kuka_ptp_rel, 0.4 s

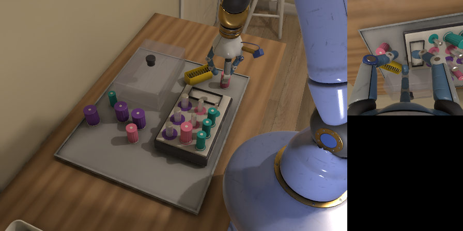R joints 19 30 -22 118 19 35 -114, 379 -242 145, -1 1 -100, 49 87 0, 34, tips 0 -25 146, 22 12 146, -22 13 146. Torso joints 568. Base. Camera 144 424 780, 34 -54 -77, -85 -52 -1

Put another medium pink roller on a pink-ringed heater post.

PTP_REL {A1 6.20, A2 10.10, A3 -1.33, A4 -12.96, A5 4.42, A6 4.32, A7 3.41}
GRIP(34.6)
